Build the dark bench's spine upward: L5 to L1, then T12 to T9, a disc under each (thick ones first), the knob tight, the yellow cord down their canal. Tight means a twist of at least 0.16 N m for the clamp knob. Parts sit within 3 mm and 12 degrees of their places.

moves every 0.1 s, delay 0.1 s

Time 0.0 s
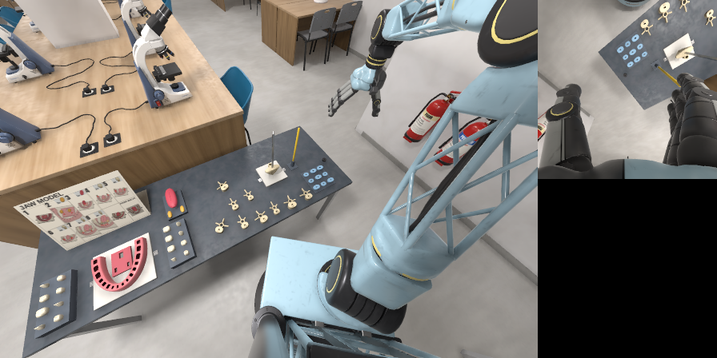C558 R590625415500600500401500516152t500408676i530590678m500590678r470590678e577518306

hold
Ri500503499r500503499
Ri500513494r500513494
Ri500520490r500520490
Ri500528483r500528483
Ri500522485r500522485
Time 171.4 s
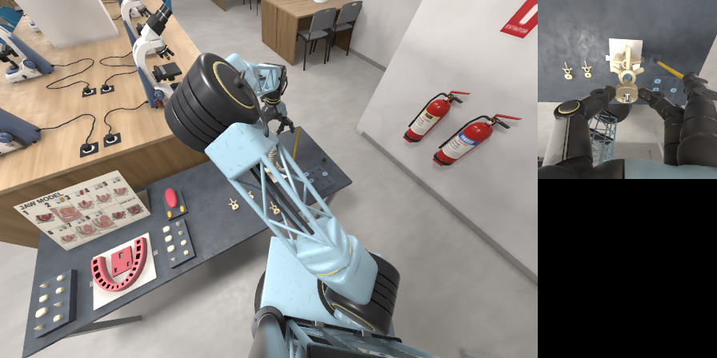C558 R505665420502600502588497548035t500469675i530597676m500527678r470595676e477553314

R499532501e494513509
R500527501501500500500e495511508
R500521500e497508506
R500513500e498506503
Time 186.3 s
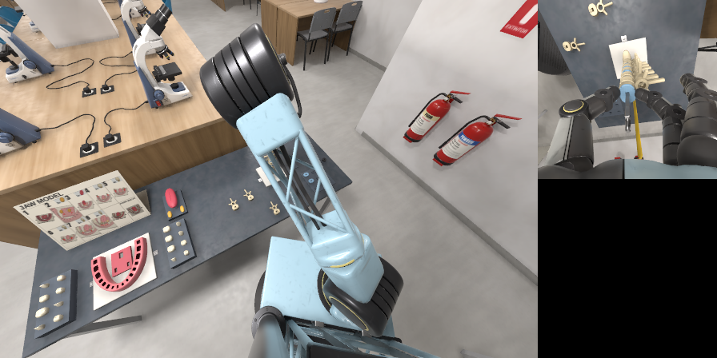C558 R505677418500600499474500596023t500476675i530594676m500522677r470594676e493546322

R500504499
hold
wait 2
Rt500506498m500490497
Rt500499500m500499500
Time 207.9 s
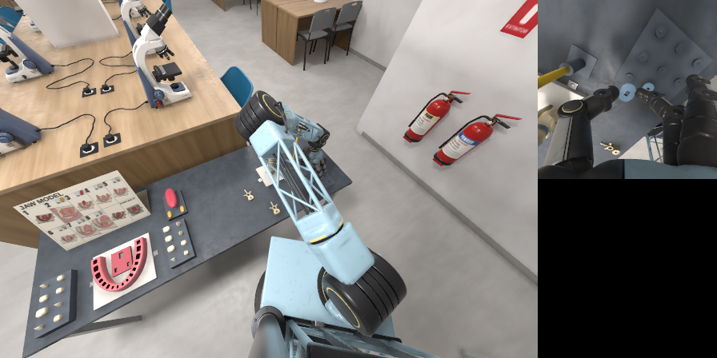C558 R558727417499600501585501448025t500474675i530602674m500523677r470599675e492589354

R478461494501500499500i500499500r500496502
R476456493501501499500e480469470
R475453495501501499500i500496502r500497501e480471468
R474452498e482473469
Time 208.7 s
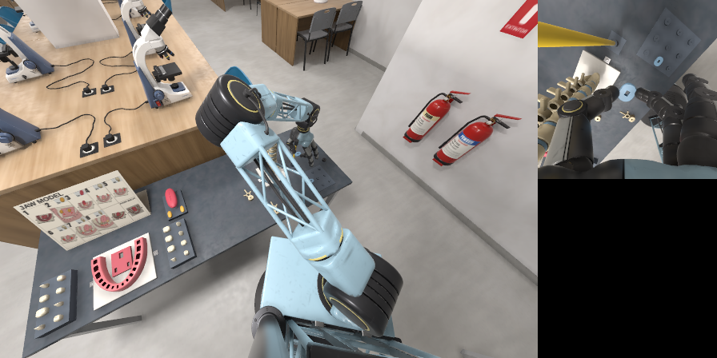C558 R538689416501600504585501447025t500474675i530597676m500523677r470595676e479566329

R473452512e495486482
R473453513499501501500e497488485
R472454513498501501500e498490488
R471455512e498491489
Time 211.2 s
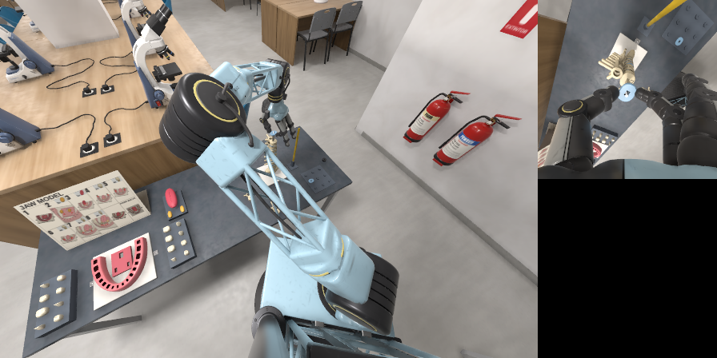C558 R506660419499600501584501446025t500474675i530597676m500523677r470595676e472559313

R500503500
hold
R501500500
hold
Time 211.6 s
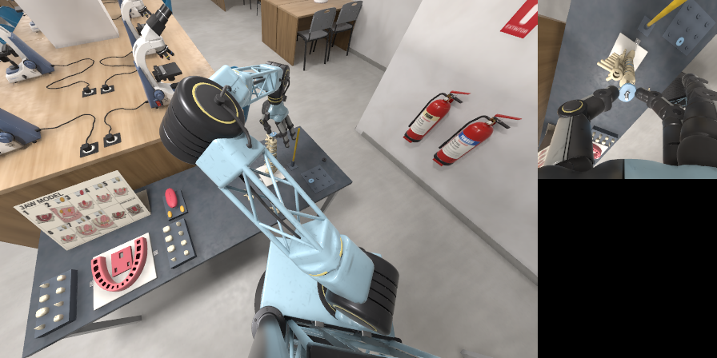C558 R506661419499600501584501446025t500474675i530597676m500523677r470595676e471559313

hold
R500503500
R500507500
R500513500500501500500
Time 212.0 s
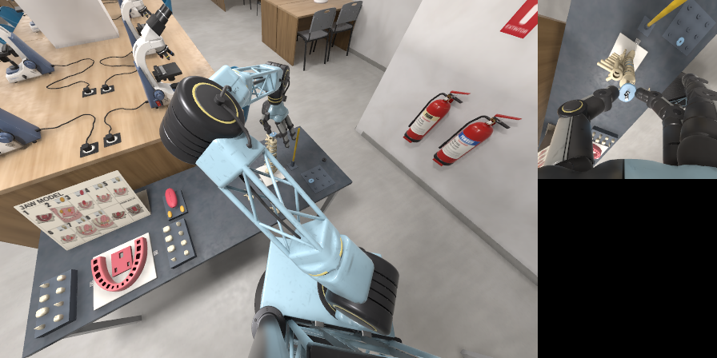C558 R506663419499600501584501446025t500474675i530597676m500523677r470595676e471560314

R500516500
R501517500
R502514500501500500500
R502509500
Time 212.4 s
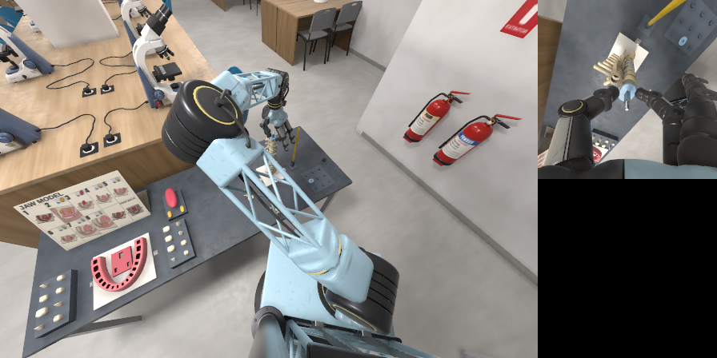C558 R506669419499600501584501445025t500474675i530597676m500523677r470595676e470562315

R501505500
hold
R501501500
hold
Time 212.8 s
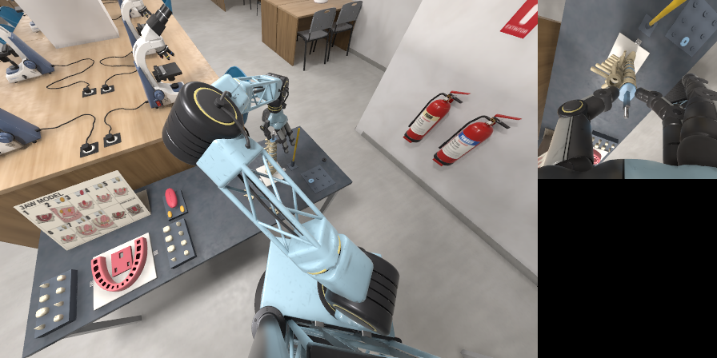C558 R506671419499600501584501445025t500474675i530597676m500523677r470595676e470563315

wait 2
Rt500507498m500491497
R501499500t500499500m500499500
Rm500501500
hold
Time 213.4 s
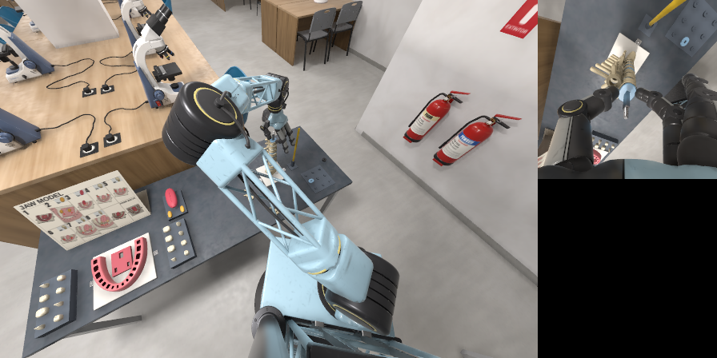C558 R506671419499600501584501445028t500472676i530597676m500524677r470595676e470563315

Rt500500499m500501500
Rt500499500m500501500
R500499500t500495500i500502499m500505500r500502499
Rt500490500i500514492m500509500r500515492
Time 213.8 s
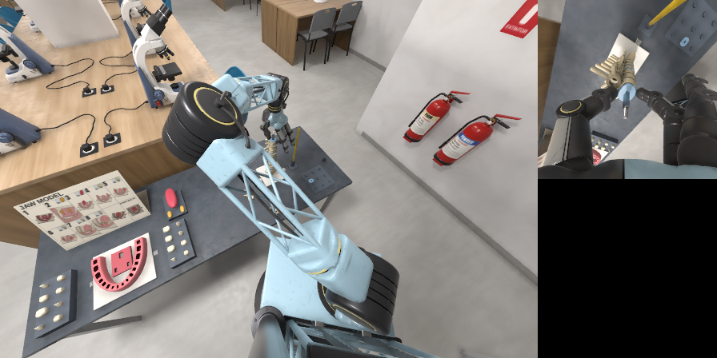C558 R506671419499600501584501445031t500471675i530598675m500526677r470595676e470563315

Rt500490500i500517490m500510500r500520489
R500500500t500493500i500516490r500520488
Rt500497500i500513490r500515489
R501500501i500509492r500510492
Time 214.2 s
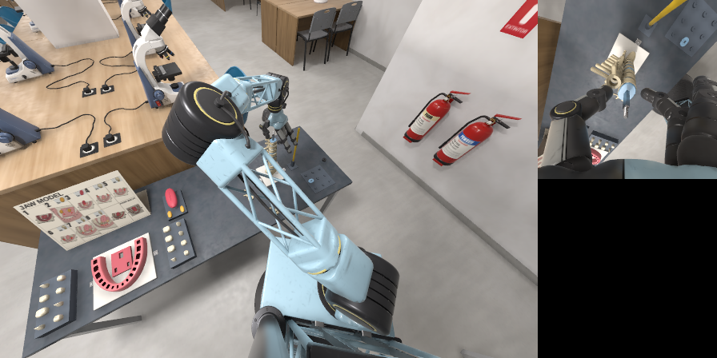C558 R506671419499600501584501445049t500462676i530615665m500535678r470616664e470563315

R503497504i500505496
R507493507r500505496e502503506
R516489512i500505496
R527487514499498500500i500505496
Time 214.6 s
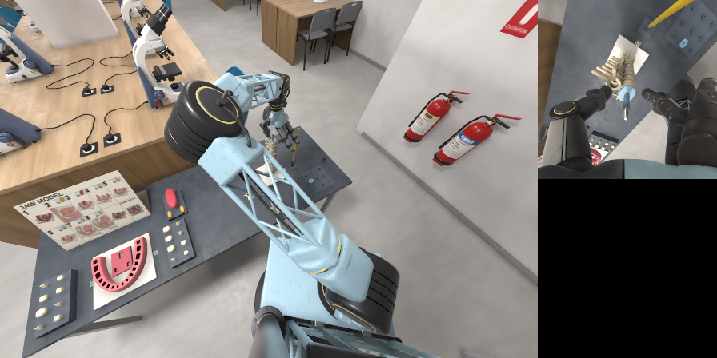C558 R508669422499600501584501445050t500462676i530620661m500536678r470623658e472563318

R540492506499494501500i500504496r500502498
R548502493499491501500e521490514
R546513479498489500500i500503497e515491508
R538522470498487499500i500503497e511490502
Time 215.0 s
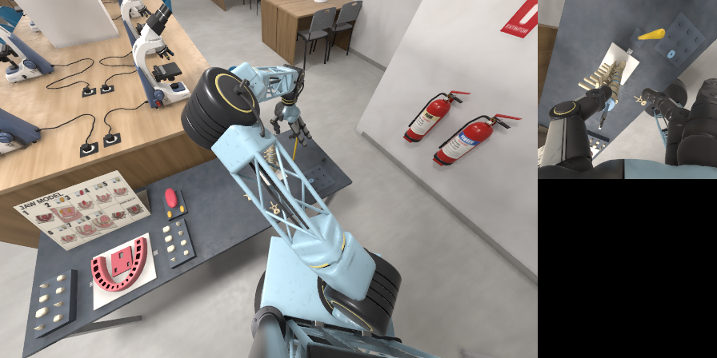C558 R525668422498600499589501454050t500462676i530621660m500536678r470623659e480559324

R525530463499486499500r500503497e504490495
R512535459500485499500e498493490
R500537459500485499500i500503497e494495488
R494538461500486498500
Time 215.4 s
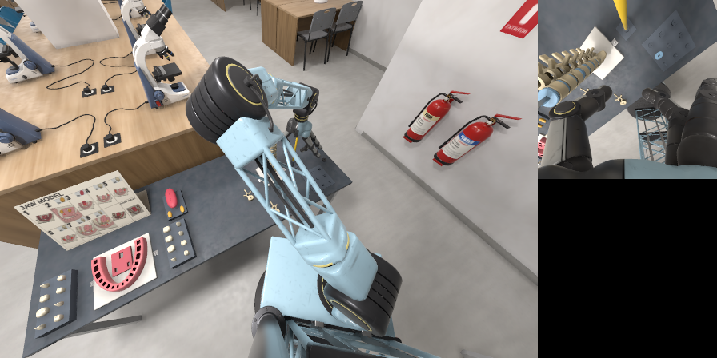C558 R534681406499600498597500474051t500462676i530620661m500536678r470623659e481555321

R489538463500486498500
R484537463500486499500i500503497
R481537464500487499500e490502490
R480537464500487499500i500503497e489505491
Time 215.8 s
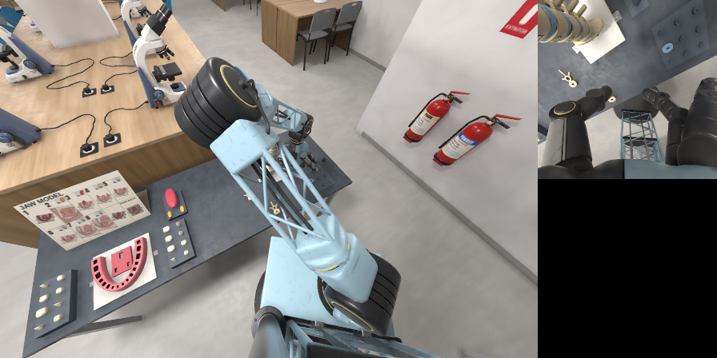C558 R528700388501600499600499498051t500462676i530619662m500536678r470622659e477555317

R478538464500486499500i500503497e490504492
R478537464501486500500i500503497e492503494
R480536463501486500500i500503497
R482536463500485500500i500504496
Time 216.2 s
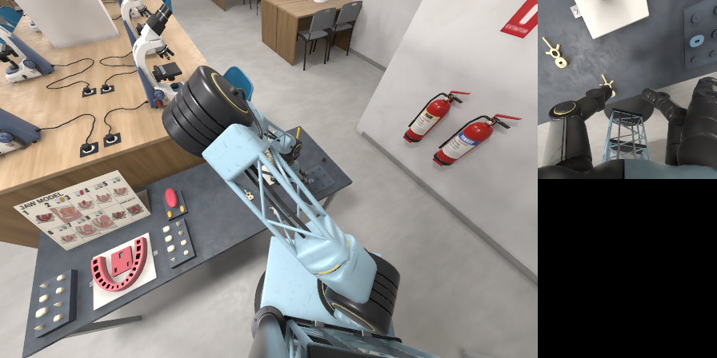C558 R519717372503600500598498519051t500462676i530616664m500536678r470622659e474557314

R484536463500485500500e497507504
R486535463501485500500i500506495e496510505
R488531468501487500500
R492526476500490500500
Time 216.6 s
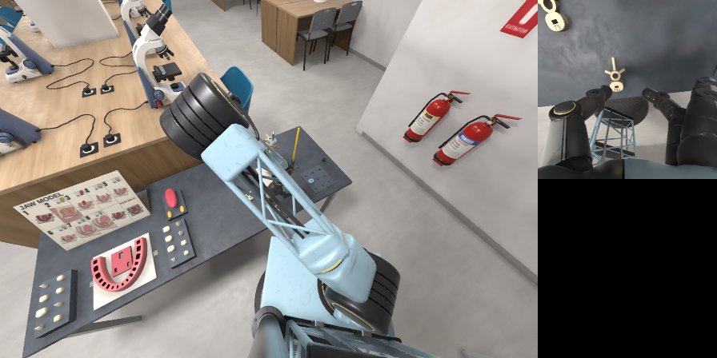C558 R513732357503600501591497540051t500462676i530617664m500536678r470622659e472561316

R495518486500494500500i500505496
R497512492i500505496
Ri500505496
Ri500504496
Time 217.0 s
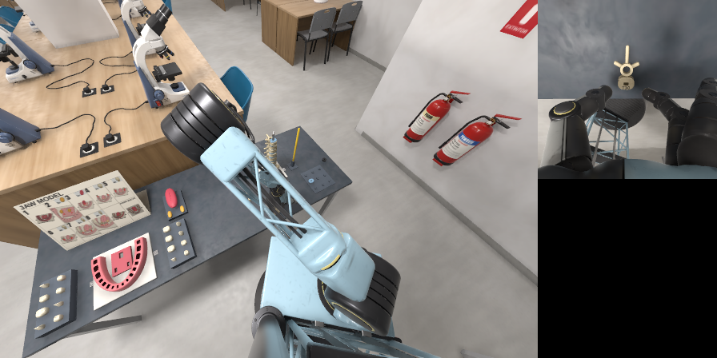C558 R511738352503600502589496545051t500462676i530622660m500536678r470622659e470565317

R501500500i500503497
hold
R500500500
hold
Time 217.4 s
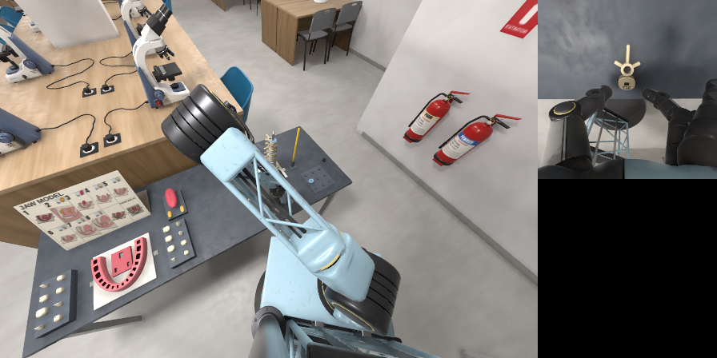C558 R511738352503600501589497545051t500462676i530624657m500536678r470622659e470565318

R500500500500499500500
hold
hold
R500508500
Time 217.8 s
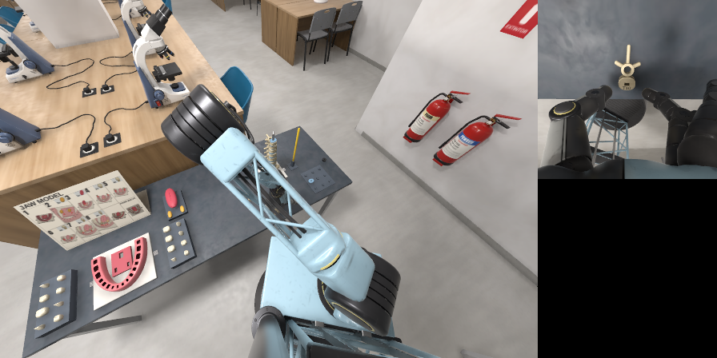C558 R511738353503600502589496546051t500462676i530624657m500536678r470622659e470565318

R500517500
R500522501
R500520501e490523507
R501515500e491519504
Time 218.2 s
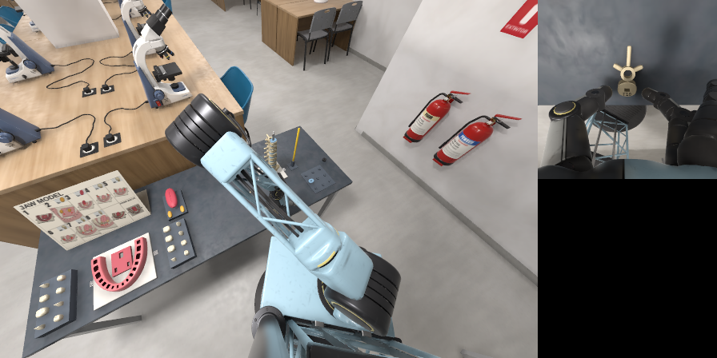C558 R511746353503600501589497546051t500462676i530624657m500536678r470622659e466574321

R501510499e494512502
Re498505501
hold
hold
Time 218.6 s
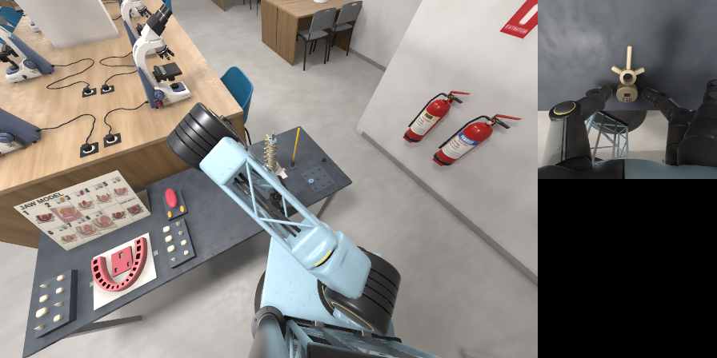C558 R511749353503600501589496546051t500462676i530624657m500536678r470622659e465577322

hold
R500500500
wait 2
Rt500503500m500497500r500502498
R500500501t500506500m500494500
Rt500510500m500491500
Rt500511500m500489500
Rt500501500m500499500
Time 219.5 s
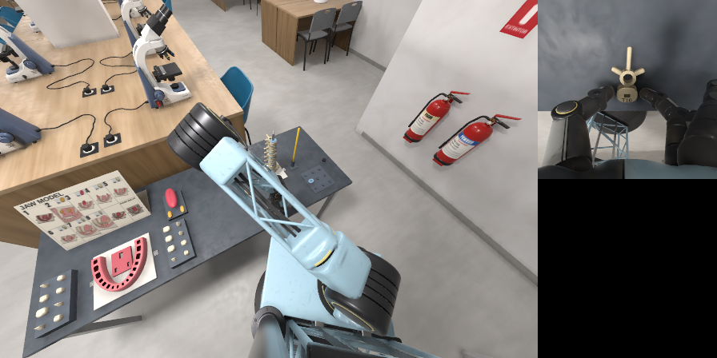C558 R511749353503600501589496546037t500468676i530624657m500529678r470621660e465577322

R500499500t500505499i500497503m500493498r500501499
R500496500t500509497i500493506m500485495r500498502
R500491500t500513496m500480494r500494505
R500484500i500492506m500482494r500492506
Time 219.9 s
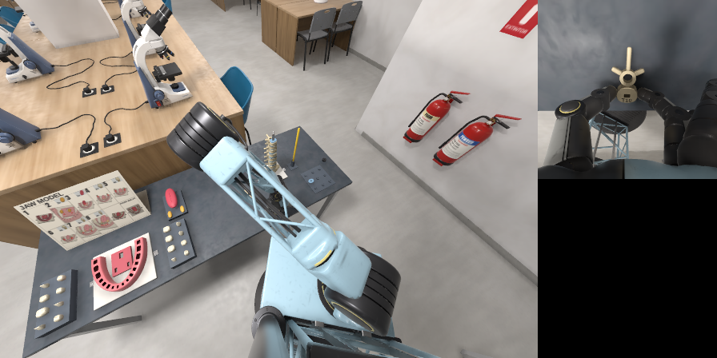C558 R511748353503600501589497546031t500471675i530620661m500525677r470620662e466575321

R501477499t500513496i500492506m500482494r500491506e510476492
R501474499i500492506m500482494r500493505e512474490
R501475500i500492505r500492505e512475490
R501481501t500513496i500492505r500492505e509482492
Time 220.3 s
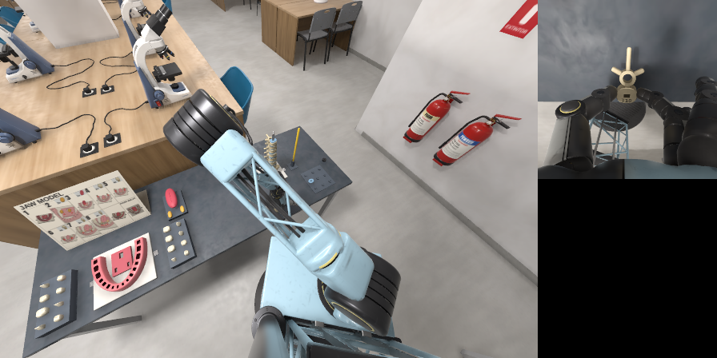C558 R511738353503600502589497546030t500471675i530611668m500525677r470610669e471564317

R500489501i500492505
R500495501i500492505r500495503
hold
hold
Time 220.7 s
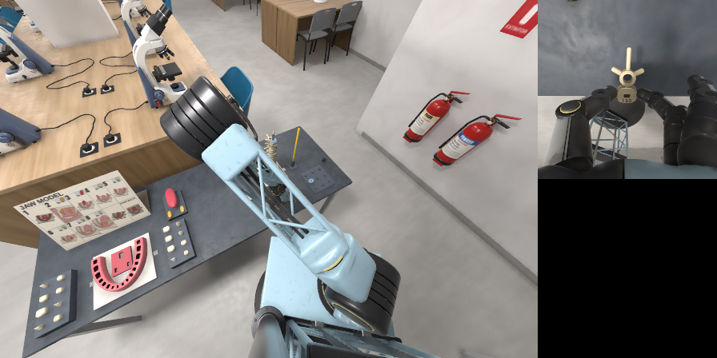C558 R511733353503600502589496546030t500471675i530601674m500525677r470602674e472561316

hold
R499491506
R497480512
R495469517e505480482
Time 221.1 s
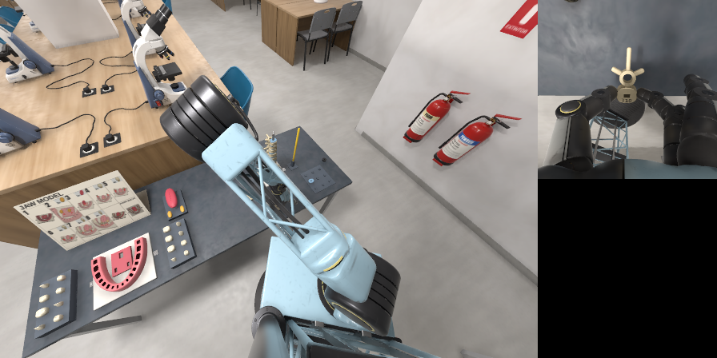C558 R511731355503600502589497546030t500471675i530600675m500525677r470601674e474557314

R493462521e501481476
R493458525500499500500e499482474
R493455528e499484475
R494453529e500485476
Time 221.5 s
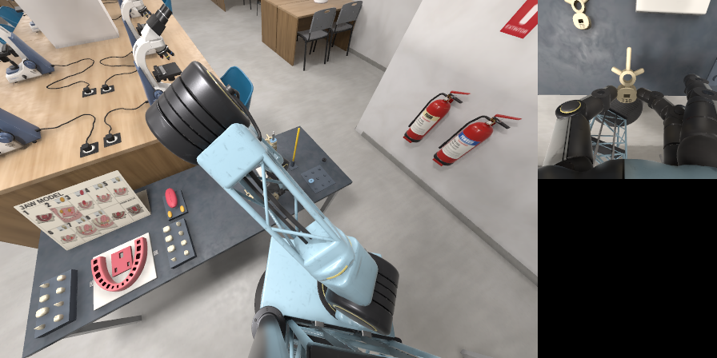C558 R508711366503600502588497547030t500471675i530600675m500525677r470601674e475549304

R493452528500499500500e502486478
R492453527501499500500e502487480
R492453526501499500500e503488483
R492453526e504490487
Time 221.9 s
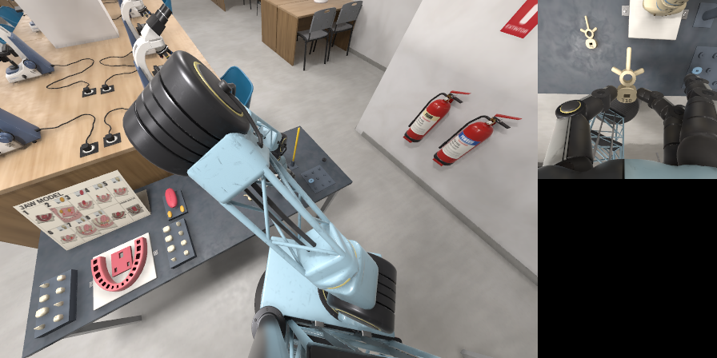C558 R505693376502600503588497547030t500471675i530600675m500525677r470601674e476543295

R493453527500499500500e505491490
R492453527501499500500e506492492
R491453526501498500500e506492493
R490453527e506494496
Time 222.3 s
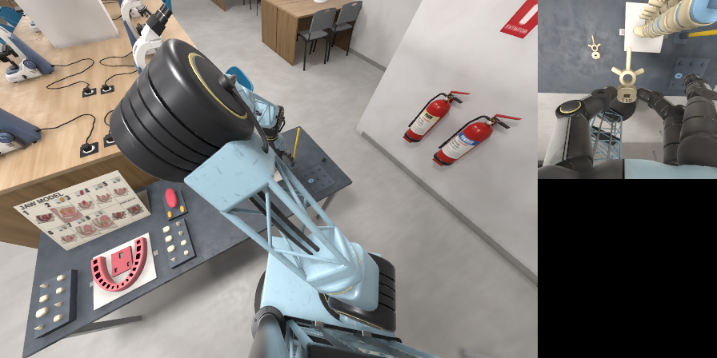C558 R501670389502600504587496549030t500471675i530600675m500525677r470601674e479539291

R491454529501499501500e506495501
R495456534501499501500e506498507
R499461538501499501500e506502516
R507475543e505509528
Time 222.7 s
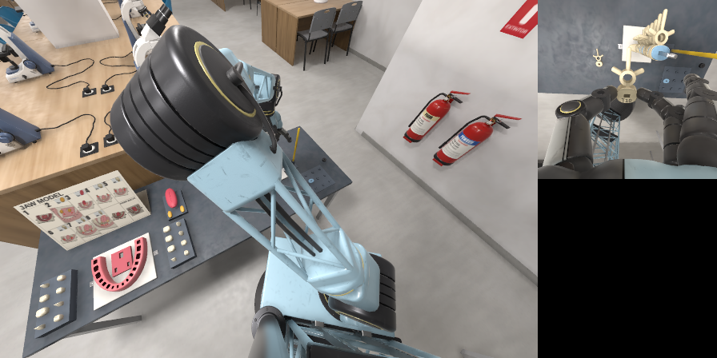C558 R499653401502600505587496550030t500471675i530600675m500525677r470601674e481538294

R513489546500500500500
R514503537
R511510523500501500500
R507509510500501500500
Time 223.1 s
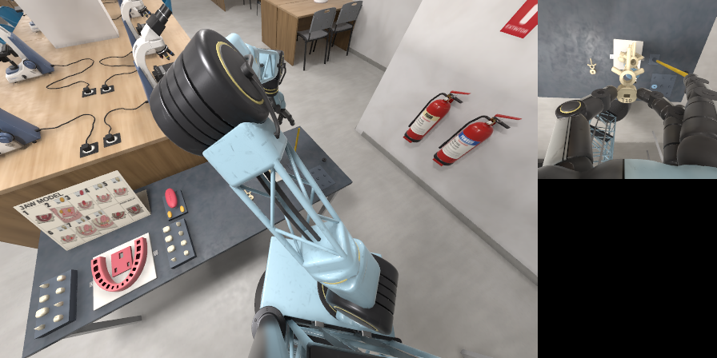C558 R503650417502600505587496550030t500471675i530600675m500525677r470601674e483544307

R504505505
hold
hold
R500500499
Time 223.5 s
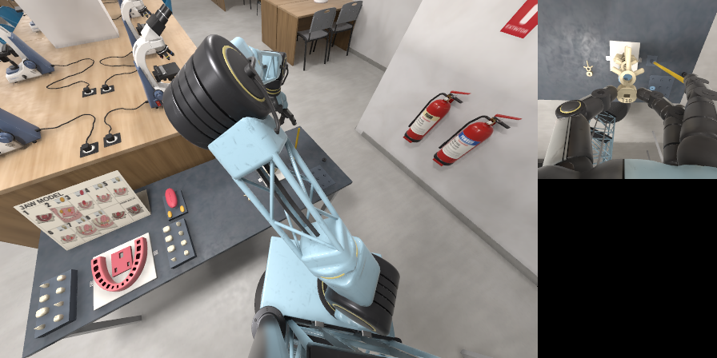C558 R505651420502600505587496549030t500471675i530600675m500525677r470601674e483545309

hold
hold
R500500500
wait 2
R501502500
R501504499501501500500
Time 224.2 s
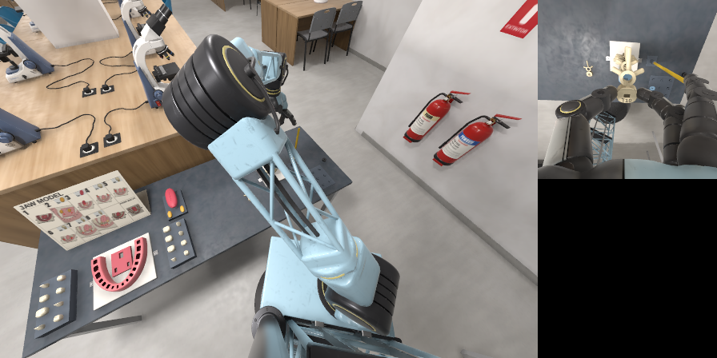C558 R505652420502600505587496549030t500471675i530600675m500525677r470601674e483545309

R501506500
R500507500
R500509500
R500509500
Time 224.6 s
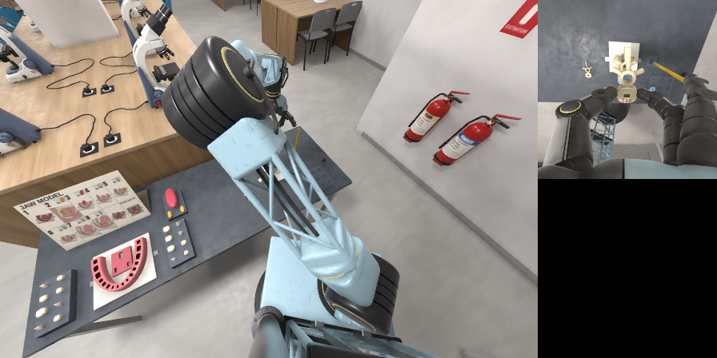C558 R505655420502600505587495548030t500471675i530600675m500525677r470601674e482546310

R500508500
R500508500e495506503
R501506500e496505502
R501503500
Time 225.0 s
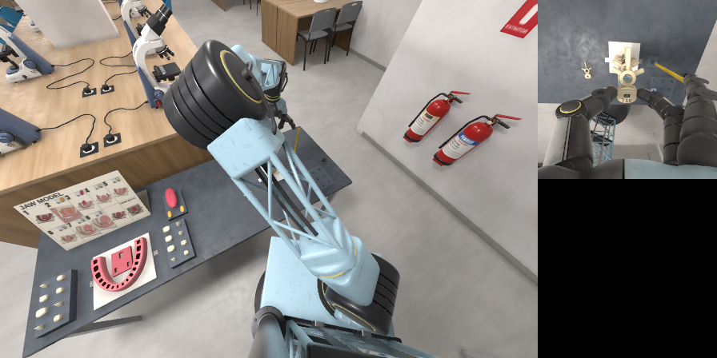C558 R505659420502600505587495549030t500471675i530600675m500525677r470601674e481548311

R501501500
hold
hold
hold
